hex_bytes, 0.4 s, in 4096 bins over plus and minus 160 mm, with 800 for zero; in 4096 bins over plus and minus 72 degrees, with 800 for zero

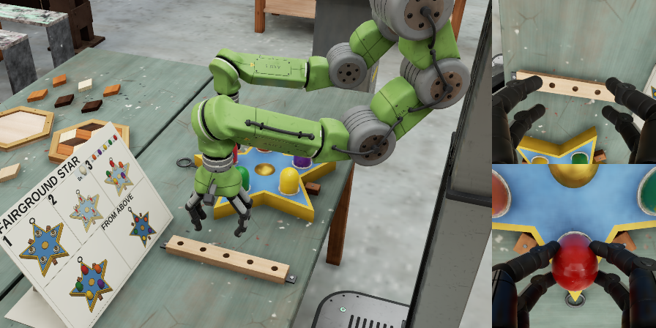R -47 854 1314, 0 100 0, -34 0 -94, 30, tips 19 -22 146, 18 24 146, -18 25 146, -18 -23 146. L -53 763 887, 0 100 0, -98 0 21, 69, tips 19 42 147, 18 -43 147, -18 -42 147, -18 43 146. Base. Camera 941, 0 57 82, 100 0 0

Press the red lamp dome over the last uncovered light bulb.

7FB800803800800800E09800800800800800800800800800800800800800805802800800800748800800800800800800800800800800800800800800800
